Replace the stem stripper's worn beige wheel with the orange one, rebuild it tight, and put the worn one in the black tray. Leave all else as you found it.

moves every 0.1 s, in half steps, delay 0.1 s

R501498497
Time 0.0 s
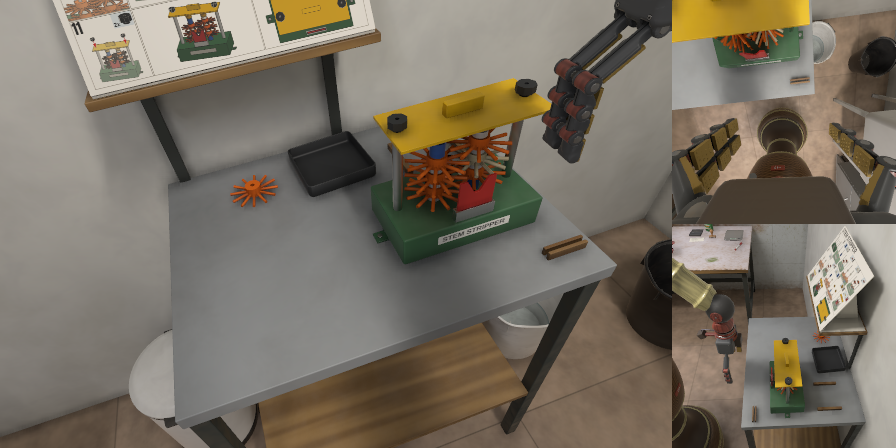C545 R568568339501600500597499524132e581434257

B503502500
B510506500
B520512500
R497498503 B528517500
B533520500
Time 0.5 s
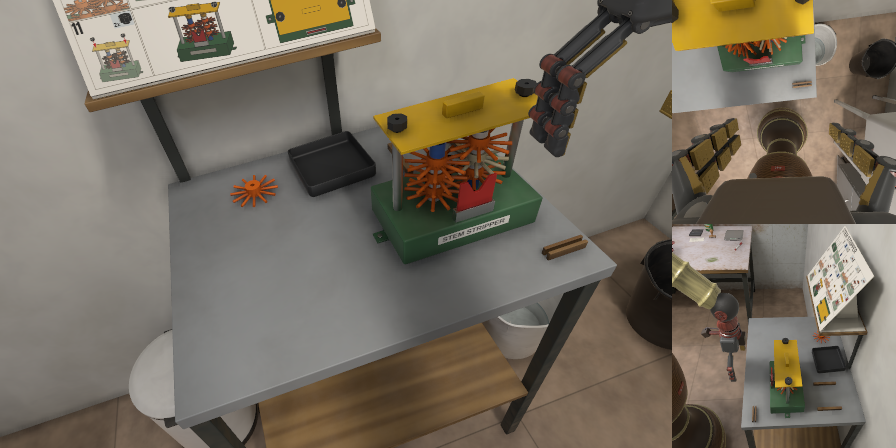C545 R564568343500600500597500525132e577434261

B534520500
B530517501
B522513501
B512507500
hold
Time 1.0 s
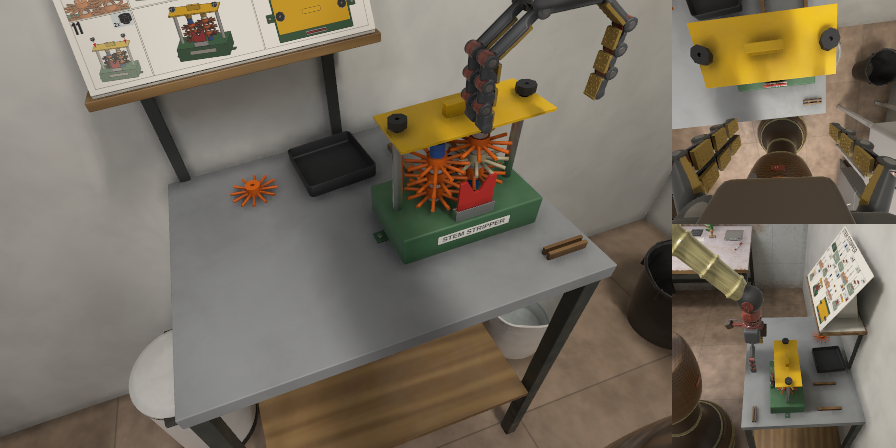C545 R551569355501600500597499525132e565434273

hold
hold
hold
hold
hold
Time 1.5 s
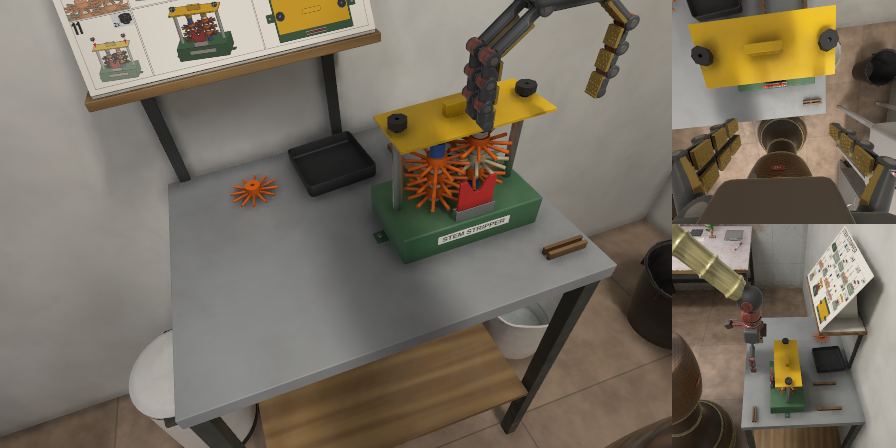C545 R552568355501600500597499525132e564434274

hold
R505472502500536500489
R507450512500574500476
R513442534501600502500
R516454549501610502463
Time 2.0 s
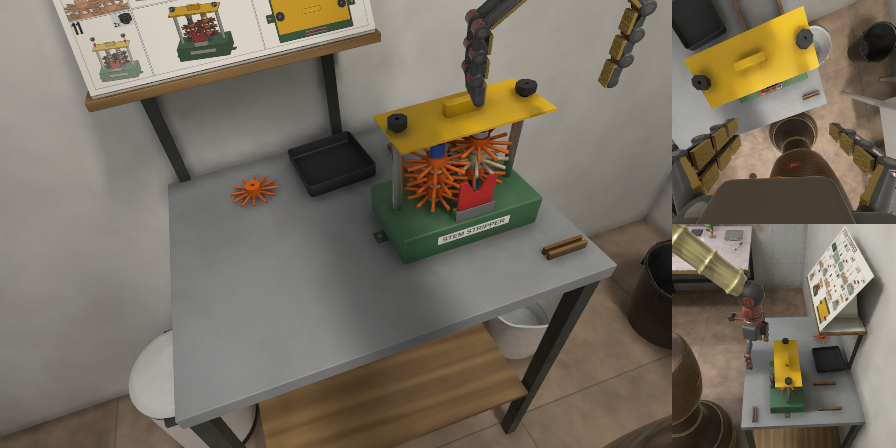C545 R552562357501600500600499491132e565433272

R522470564500614500500
R524484570500614500460
R527496571500614500462
R524500570500614500460
R523510568500614500466
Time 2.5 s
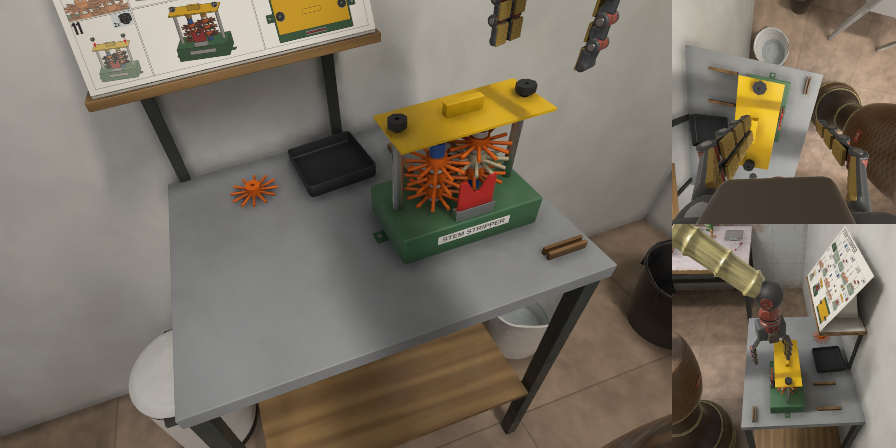C545 R557557374500600499544499410097e566435282

R522520564502614499462
R520538554502614499500
R517552545502612499471
R510562526502600499500
R502564512502584499500
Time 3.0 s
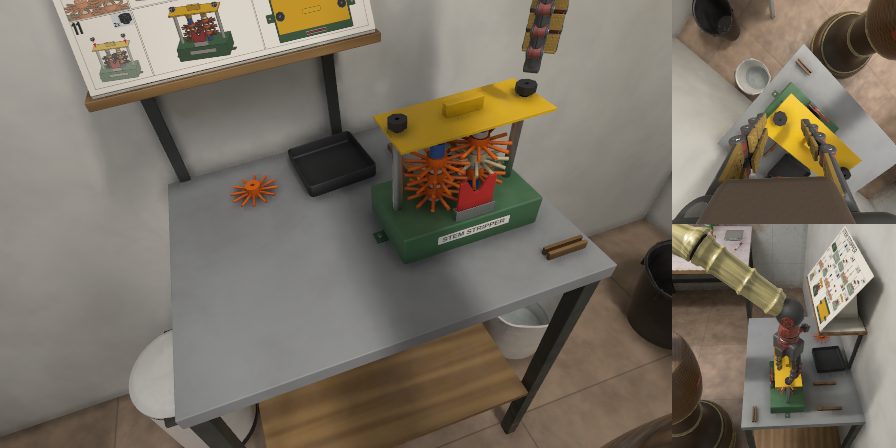C545 R562567389499600499447498415051e567443298

R500554500502550499500
R499540496
R499520496503502501500
hold
R501496497502500499500
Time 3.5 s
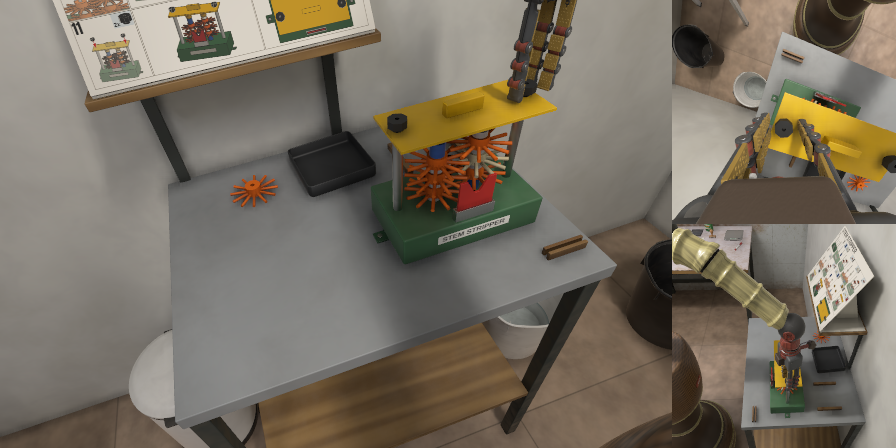C545 R561578390499600499424499435045e567448304

hold
hold
hold
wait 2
R501494497
hold
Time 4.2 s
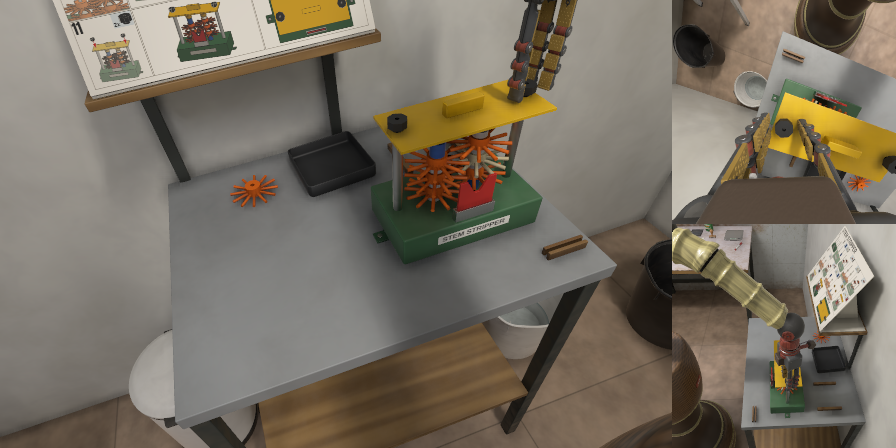C545 R561578390499600500424500435045e567448304

hold
hold
R499498498500500500494
R497500499500500500473
hold
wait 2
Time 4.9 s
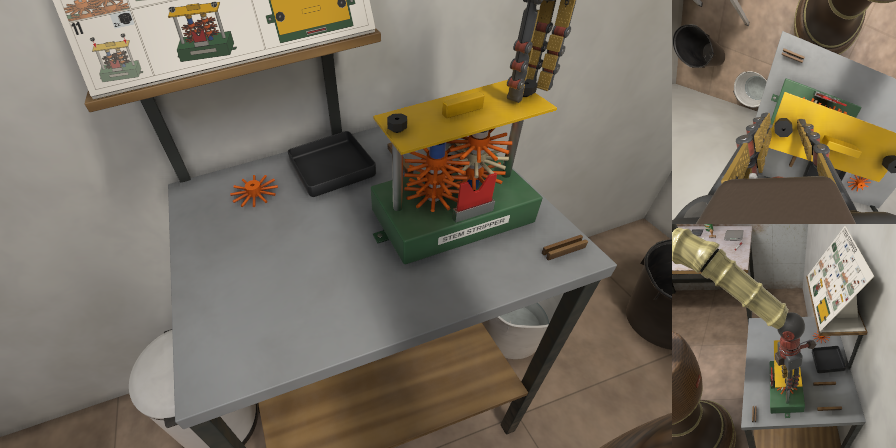C545 R561578390499600500424499435040e567448304

hold
hold
hold
hold
R499496498500492500500
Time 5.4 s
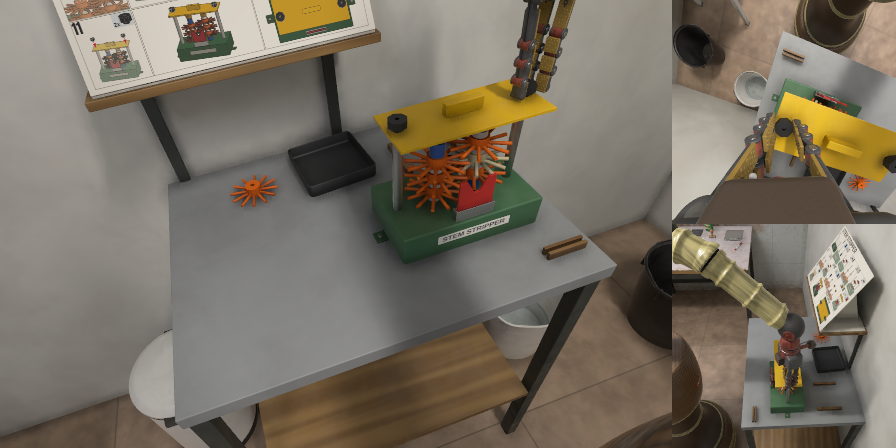C545 R561578390499600500424500435027e567448304

R499496498500454500500
R499496498500412500500
R499496498500388500500
R499496498500384500500
R499496498500384500500
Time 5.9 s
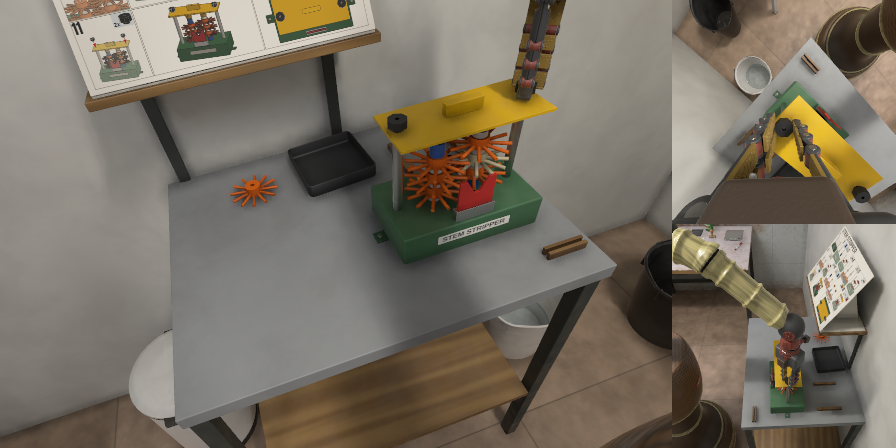C545 R562578390500600500466499406026e567448304

R499496496500384500500
R499496496500384500500
R499496498500384500500
R499496496500382500500
R500496496500382500500
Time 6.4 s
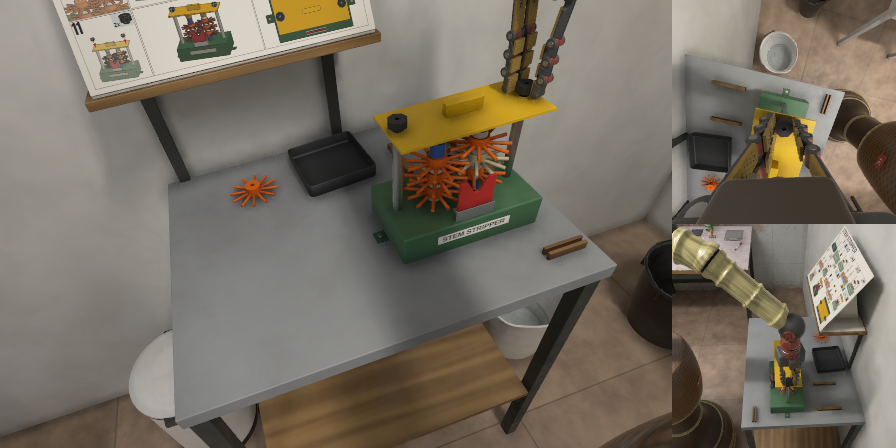C545 R562578390500600499563499423026e567449304

R500496496500384500500
R500496496500384500500
R500496496500384500500
R501496497500384500500
R503496497500384500500
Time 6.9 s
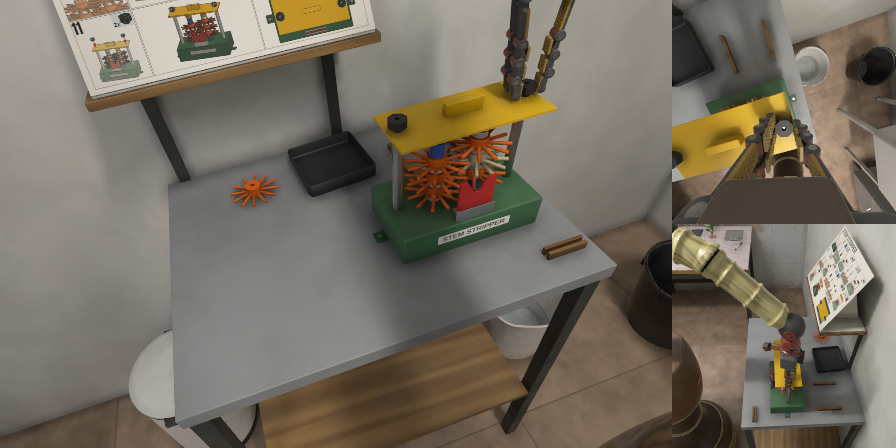C545 R563578391501600500599499516026e567449304

R503496497500384500500
R503494497500384500500
R503494497500384500500
R503494497500384500500
R503494497500382500500
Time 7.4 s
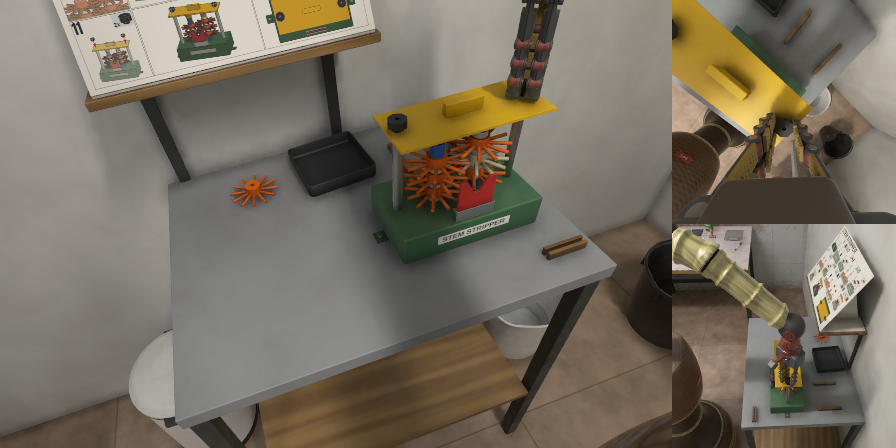C545 R562578392500600500537499593026e567449304

R503494497502382499500
R504494499502384499500
R504494499502384499500
R504494499502384499500
R504494499502384499500
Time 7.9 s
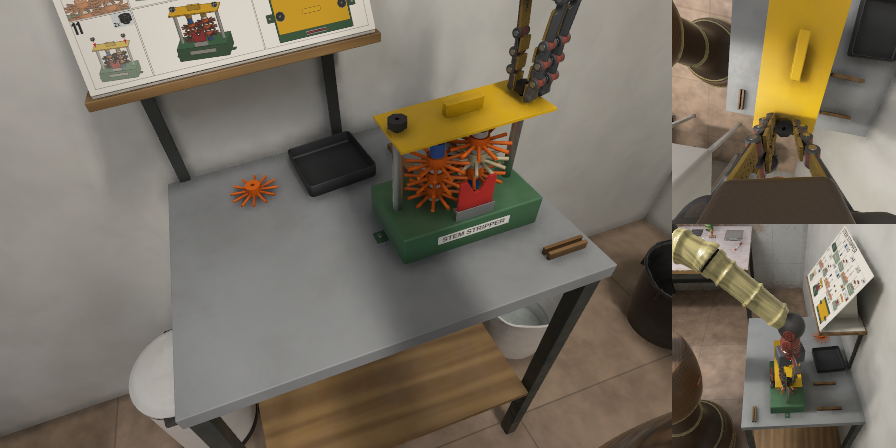C545 R561578392500600501439499579026e567449304

R502494499502392499515
R502494499502430499512
R502494499502472499500
hold
hold
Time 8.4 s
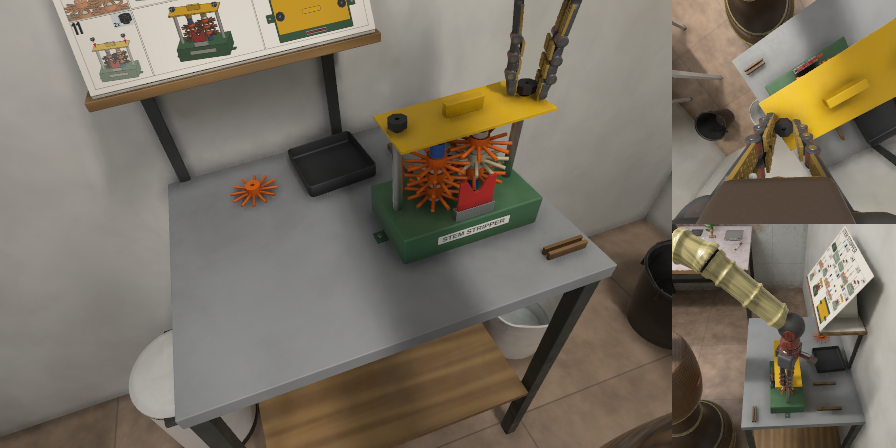C545 R561578391499600500402499518028e567449304

R501496497500500500500
hold
hold
hold
hold
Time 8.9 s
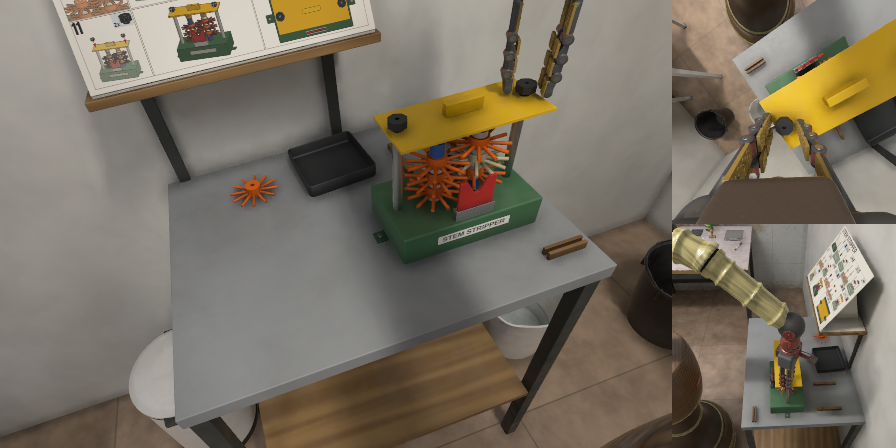C545 R561577392500600501402499518039e567449304

R500498496500548500500
R500498496500594500500
R501498497500616500500
R501498497501618502500
R501498497501618502500
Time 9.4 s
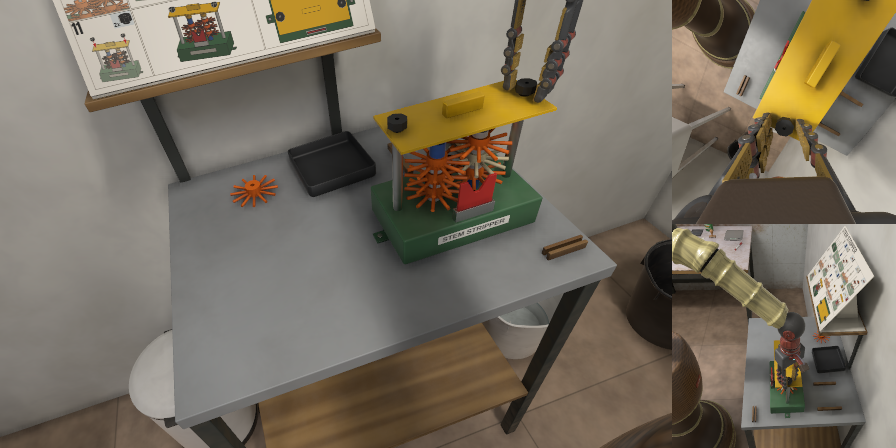C545 R562577392500600501431499572039e567449303

R501498497500618500500
R501496497500618500500
R501496497500620500500
R501496497500620500500
R502496499500618500500
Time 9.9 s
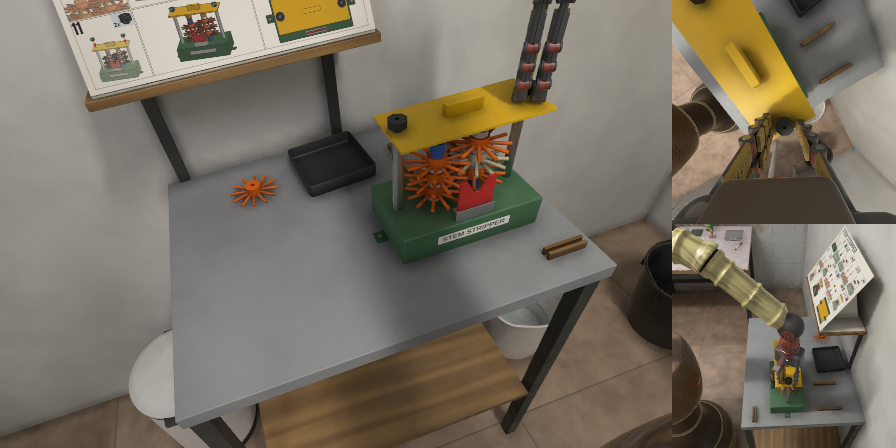C545 R563578391500600501530499595039e567449303

R501498497500618500500
R501498497500618500500
R501496497501618502500
R499496498501618502500
R501496497500618500500
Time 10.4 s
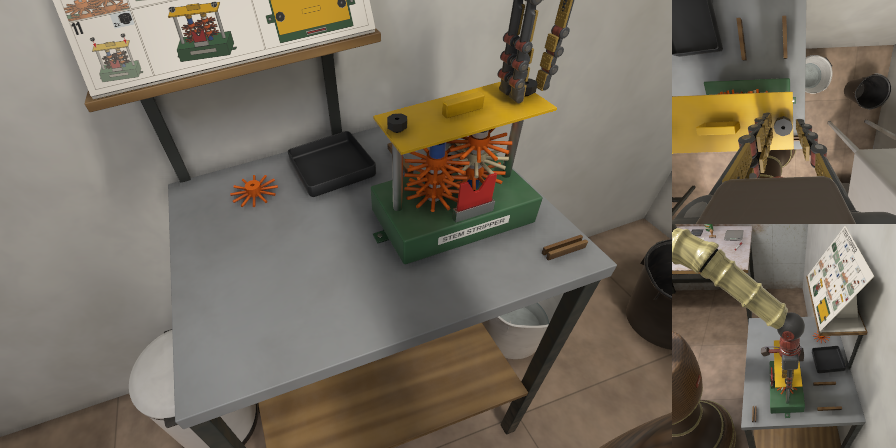C545 R563578391501600501598499521039e567449303

R501498497500618500500
R501498497500618500500
R501498497501618502500
R499496498501618502500
R499496498500620500500
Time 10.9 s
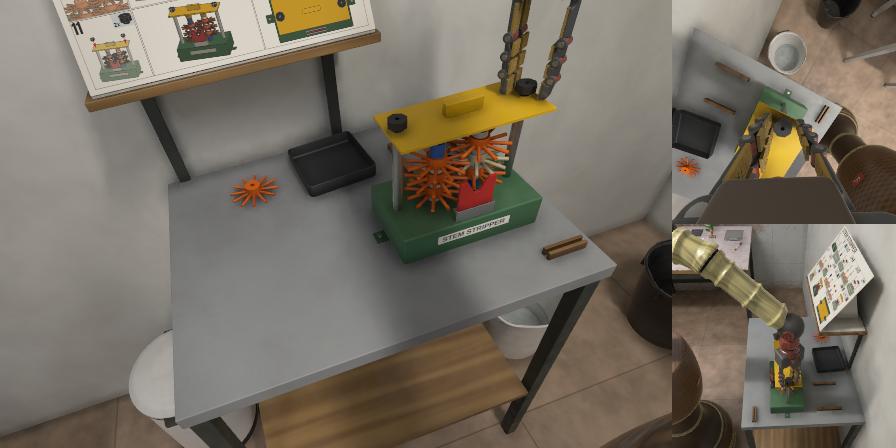C545 R563578390500600500567500426039e567449303

R499496498500620500500
R499498498500618500500
R501498497501618502500
R501498497501618502500
R501496497500618500500
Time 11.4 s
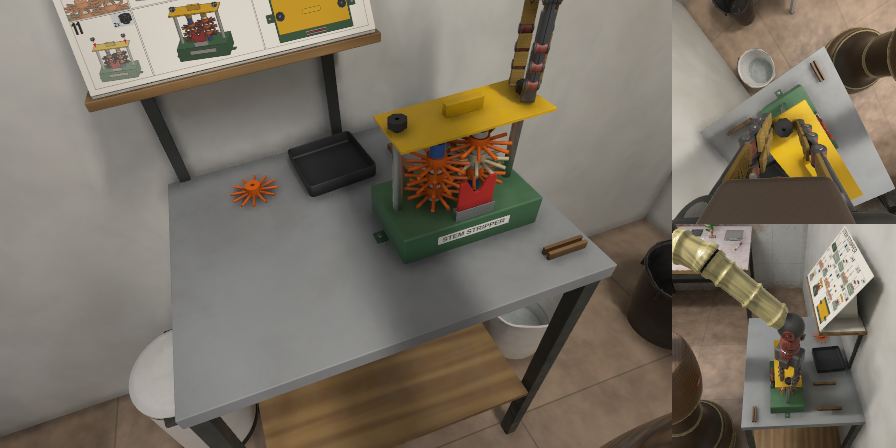C545 R562578390499600500467500405039e567449303

R501496497500610500479
R500496500500572500500
hold
R501496497500504500500
hold
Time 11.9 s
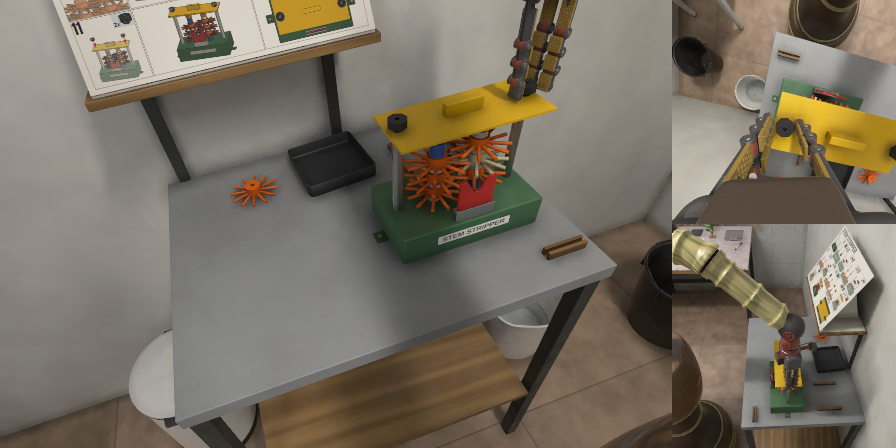C545 R561578391499600500418499443033e567449304

hold
hold
hold
hold
hold
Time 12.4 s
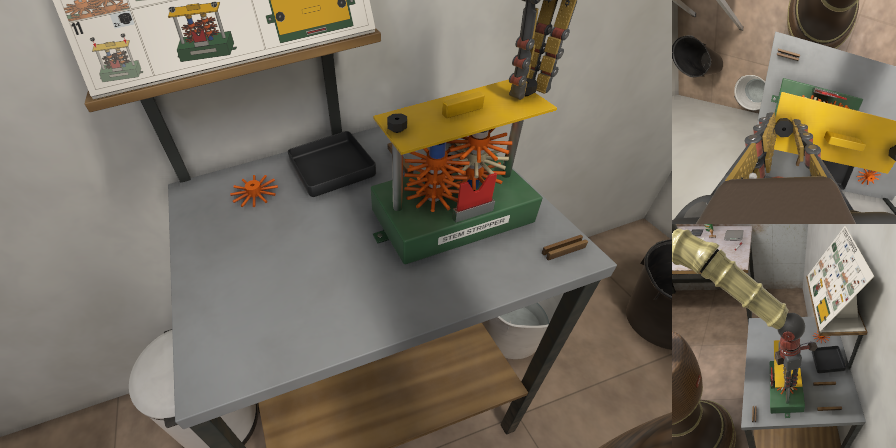C545 R561578391499600500418499443027e567449303

R501496497500492500500
R501496497500454500500
R501496497500410500500
R501496497500386500500
R501496497500382500500
